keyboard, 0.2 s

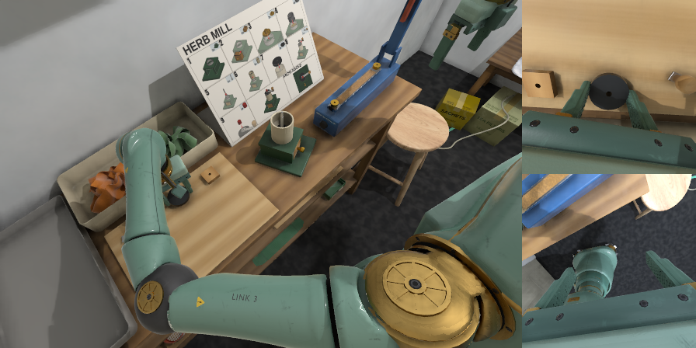R 411 396 528, 0 100 0, 88 0 48, 110. L -267 614 304, 0 100 0, -84 0 -54, 57. Base. Camera 641, -6 86 50, 100 7 0

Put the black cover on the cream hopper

L> d1 r5 x10
